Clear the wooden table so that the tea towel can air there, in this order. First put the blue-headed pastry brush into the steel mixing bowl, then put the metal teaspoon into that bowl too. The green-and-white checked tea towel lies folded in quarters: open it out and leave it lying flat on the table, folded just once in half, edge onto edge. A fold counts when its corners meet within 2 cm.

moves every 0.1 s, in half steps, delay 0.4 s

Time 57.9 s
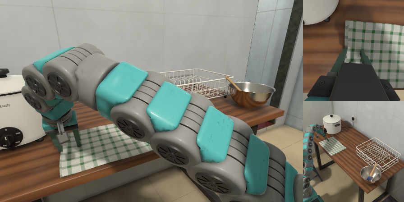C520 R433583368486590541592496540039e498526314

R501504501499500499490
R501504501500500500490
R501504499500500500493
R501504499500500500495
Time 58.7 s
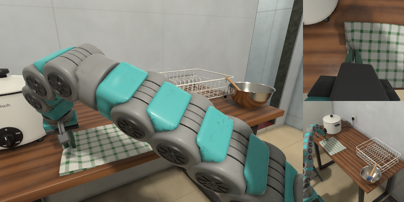C520 R433583368487590541592496540007e498526314

hold
R503490500
R503484500
R503478500
R506476500
R506476503
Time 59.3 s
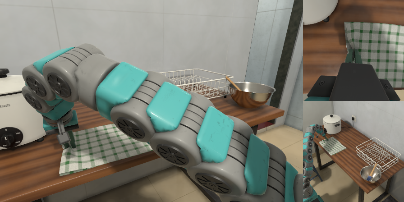C520 R434582368487590541592495540007e498525314

R504478501
R503484500
hold
hold
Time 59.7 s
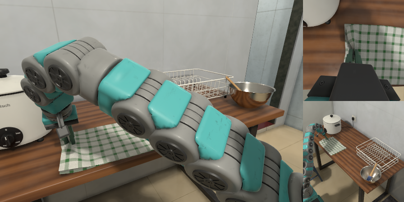C520 R434578368487590541592495540006e498525316

hold
hold
R500510497
R497524497
R497528497
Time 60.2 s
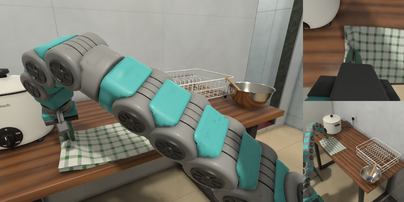C520 R434576369487590541592495540006e498525317

R499524499
R501514499
R501504499
hold
hold
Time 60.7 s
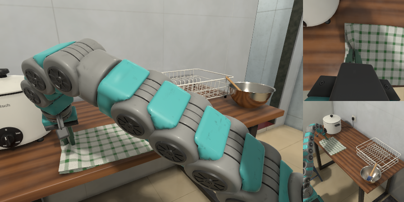C520 R433581368487590541592496540006e498525315

R501498499500500500536
hold
hold
hold
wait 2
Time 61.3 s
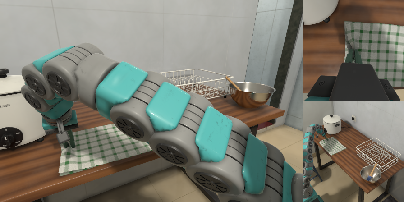C520 R433582368487590541592495540007e497526314

hold
hold
R501496499
R499484499
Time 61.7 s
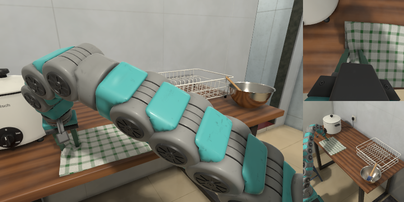C520 R433582368487590541592495540043e497526314

R496472499499498499500
R496470499
R496472499
R500482500
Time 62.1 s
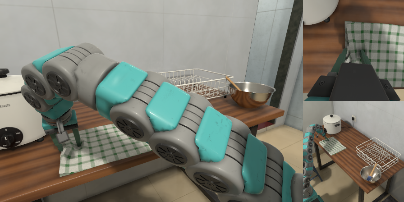C520 R433581368487590541592495540043e497526315

hold
Re497498497
hold
hold
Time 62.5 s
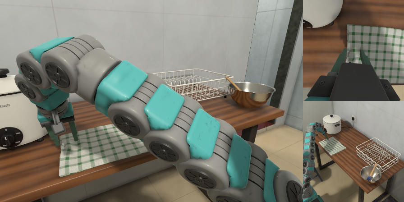C520 R432576368487591540591495541043e496527319

hold
hold
R500498497
hold
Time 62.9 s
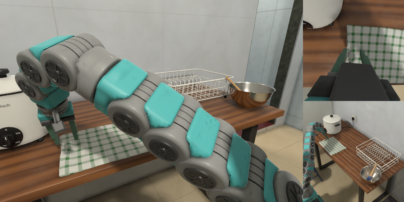C520 R432576368487591540591495541043e496526318

hold
hold
R492506497501500501486
R482516496e479512496
R484518496501502499500e476512493
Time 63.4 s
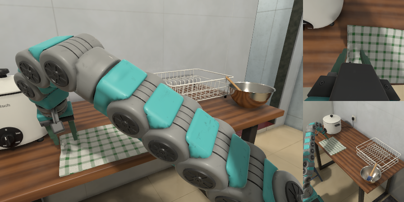C520 R432576368487591540591495541043e495526318

R493514496500502497500e483512497
R499510499499500499500e490510504
R501510499499500499500
R503510500
R503510500
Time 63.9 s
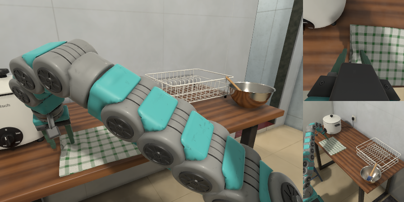C520 R428580367488591540591494540038e492528317

hold
hold
hold
hold
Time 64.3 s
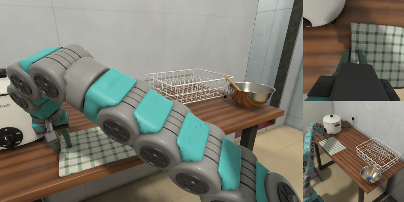C520 R428583367489591540591493540029e491529317

R503504500
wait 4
R504506499
hold
hold
R506490500499500501500
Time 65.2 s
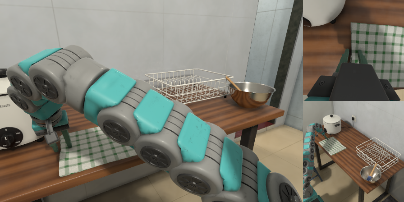C520 R428583367489591540591493540029e491529317

R508482500
R517480503496498504500
R521484501496498504500
R517490500
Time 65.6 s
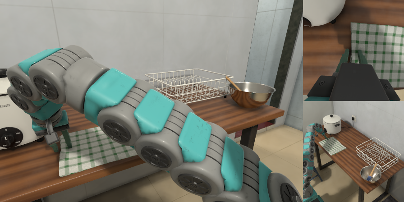C520 R428582367489591540591494540029e492529317

R504496499499500501500
hold
hold
R510500490499498501500
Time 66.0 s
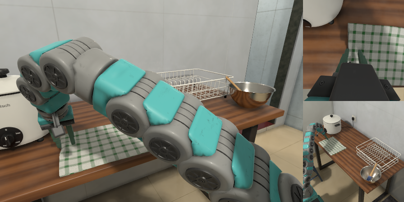C520 R431579367487591538591496541029e496525317

R517506483499498504500
R518508485499498504500
R511510492
R504510496499500501500
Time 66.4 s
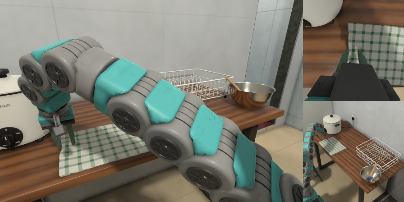C520 R432580367486592537591497542029e497524316

R503508497
R501506499
hold
R503504500
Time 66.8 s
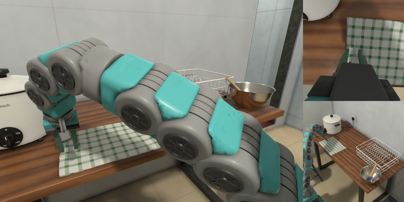C520 R434582365483592536591500542028e500521312

hold
hold
hold
R503502500
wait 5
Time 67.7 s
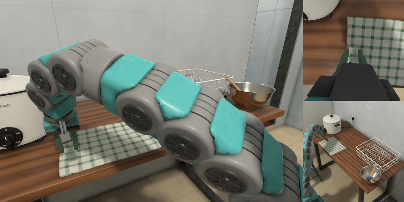C520 R434582364483592536591500542028e500521312

hold
R501502499500500500490
R501502499500500500490
R503502500499500499490
hold
R503502500500500500490
R506502500501500499491
R504502501501500499491
R503502500500500500491
